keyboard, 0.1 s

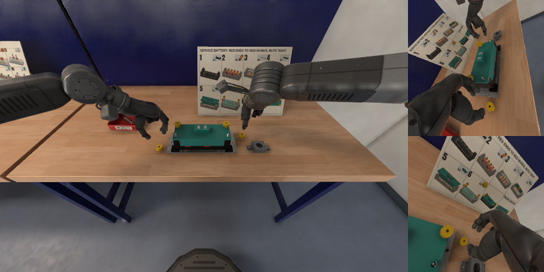R 155 330 403, 1 100 0, 26 0 97, 37, tips 15 21 124, 24 73 125, 6 73 125, -10 41 66, -21 40 59. L -168 326 339, 0 100 0, -80 0 -60, 37, tips 15 -21 124, 24 -73 125, 6 -73 125, -10 -40 65, -21 -40 59. Base. Head 0 36. Camera 414, 0 71 70, 100 0 0

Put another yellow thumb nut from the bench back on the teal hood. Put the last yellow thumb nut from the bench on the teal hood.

R> d2 f7 q8 L> a2 f9 s1 q8 x1
